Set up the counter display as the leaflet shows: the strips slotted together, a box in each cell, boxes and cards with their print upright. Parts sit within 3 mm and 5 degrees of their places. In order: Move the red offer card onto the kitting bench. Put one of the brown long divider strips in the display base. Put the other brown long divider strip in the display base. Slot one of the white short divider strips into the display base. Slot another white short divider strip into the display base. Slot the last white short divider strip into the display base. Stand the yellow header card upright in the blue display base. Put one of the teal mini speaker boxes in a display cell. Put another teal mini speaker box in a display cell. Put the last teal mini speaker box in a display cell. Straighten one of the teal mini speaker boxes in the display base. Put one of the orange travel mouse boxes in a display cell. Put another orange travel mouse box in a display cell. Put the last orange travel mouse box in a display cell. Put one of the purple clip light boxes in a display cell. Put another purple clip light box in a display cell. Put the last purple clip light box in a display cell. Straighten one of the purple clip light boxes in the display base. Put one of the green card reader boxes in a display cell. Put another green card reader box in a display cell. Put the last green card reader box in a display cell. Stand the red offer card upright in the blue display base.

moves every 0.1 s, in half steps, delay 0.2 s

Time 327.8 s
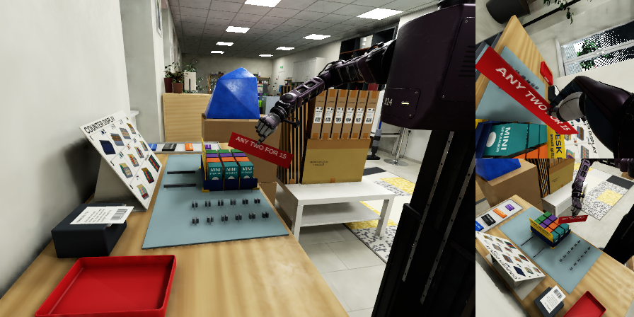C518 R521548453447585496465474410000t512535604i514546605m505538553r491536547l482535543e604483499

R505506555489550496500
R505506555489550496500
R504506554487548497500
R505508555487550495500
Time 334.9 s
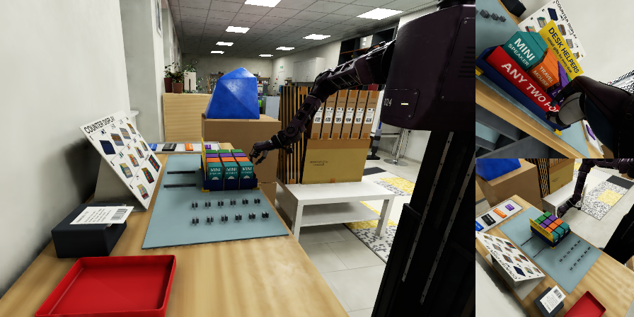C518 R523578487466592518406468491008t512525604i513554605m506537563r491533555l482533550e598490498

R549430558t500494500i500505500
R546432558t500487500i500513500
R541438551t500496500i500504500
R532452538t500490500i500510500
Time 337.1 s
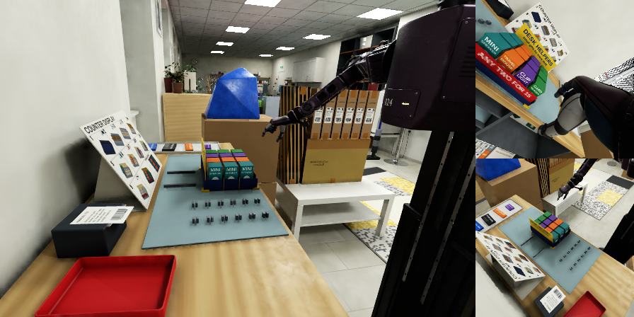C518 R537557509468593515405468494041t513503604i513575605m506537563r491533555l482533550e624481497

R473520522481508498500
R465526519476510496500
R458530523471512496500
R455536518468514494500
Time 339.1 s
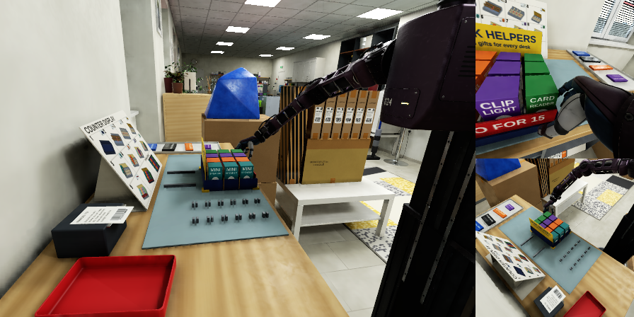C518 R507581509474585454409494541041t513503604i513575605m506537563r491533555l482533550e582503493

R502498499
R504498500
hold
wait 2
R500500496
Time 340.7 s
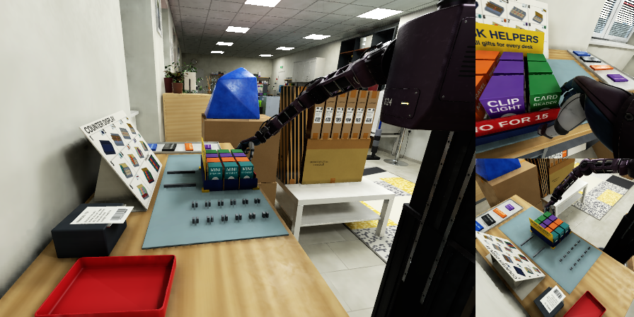C518 R508582507474585455409494541041t513503604i513576605m506537563r491533555l482533550e583502493

R502496499
R505490511
R513482522t500499500i500501500
R523476529
R534470528t500498500i500502500
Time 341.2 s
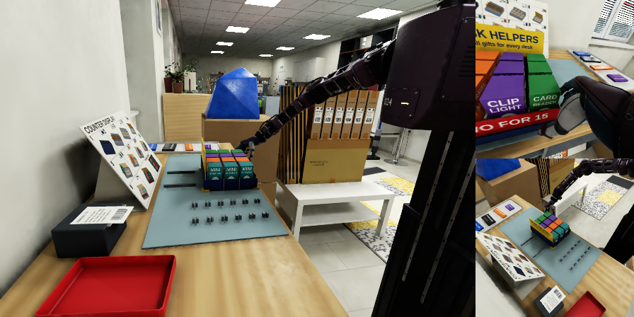C518 R509580508474585454409494540041t513503604i513576605m506537563r491533555l482533550e584501494

R549460527
R564452526t500498500i500502500
R575448526
R577446525t500498500i500502500
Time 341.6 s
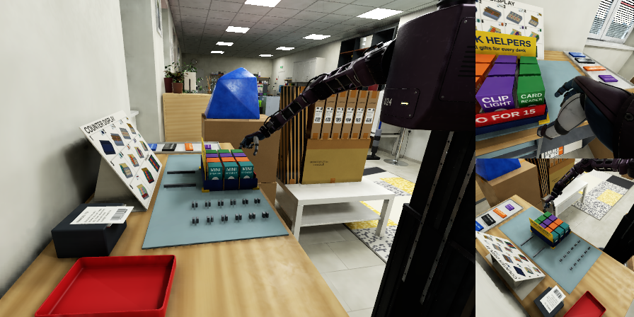C518 R517574515474585455409494541044t513501604i512578605m506537563r491533555l482533550e592494497

R572448525
R562454521i500502500
R546466516
R531478509
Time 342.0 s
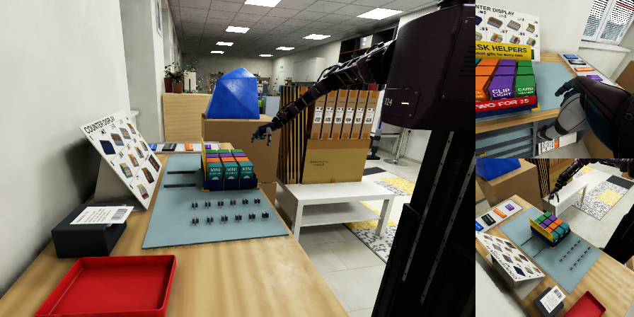C518 R532563521474585455409494541047t513498604i512580605m506537563r491533555l482533550e605485499

R515490504
hold
hold
hold
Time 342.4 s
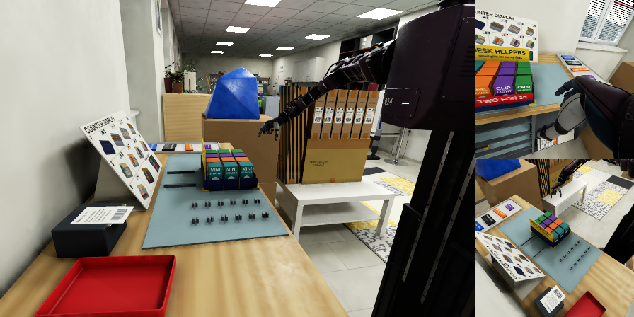C518 R538559523474585455409494541048t513498604i512581605m506537563r491533555l482533550e608483499

hold
hold
hold
hold
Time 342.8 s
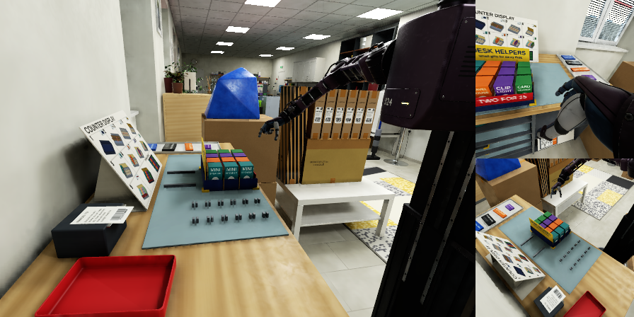C518 R538559523474585454409494541048t513498604i512581605m506537563r491533555l482533550e608483499

hold
hold
hold
hold
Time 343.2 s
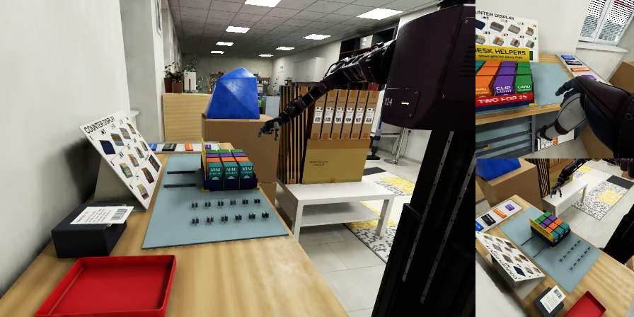C518 R538559523474585454409494541048t513498604i512581605m506537563r491533555l482533550e608483499

done
